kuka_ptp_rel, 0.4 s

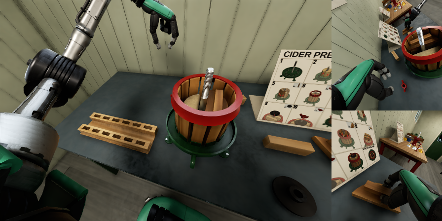R joints 32 76 -36 114 22 -79 119, 527 -452 36, 35 -2 -94, 29 -95 13, 20, tips 15 27 124, 24 62 126, 6 62 125, -10 40 65, -21 39 59. L joints 99 42 -48 69 96 -96 -36, 608 230 321, 0 0 -100, -42 91 0, 26, tips 14 -22 124, 24 -62 125, 7 -62 125, -10 -42 56, -21 -41 51. Torso joints 167. Base. Camera 177 35 468, 60 32 -74, 38 -92 -9

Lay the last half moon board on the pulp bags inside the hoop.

R: PTP_REL {A1 0.19, A2 0.23, A3 0.27, A4 0.30, A5 0.41, A6 -0.31, A7 -0.23}
R: GRIP(3.9)
R: SET_thumb({thumb_x 0.1, thumb_y 6.6, thumb_z -3.1})
R: SET_index({index_x -0.9, index_y -4.6, index_z -1.7})
R: SET_middle({middle_x -0.3, middle_y -4.9, middle_z -1.9})
R: SET_ring({ring_x 0.1, ring_y 0.0, ring_z -3.1})
R: SET_little({little_x 0.1, little_y 0.1, little_z -2.8})
L: PTP_REL {A1 -0.03, A2 0.06, A3 0.02, A4 0.06, A5 0.03, A6 0.00, A7 0.00}
L: GRIP(25.9)
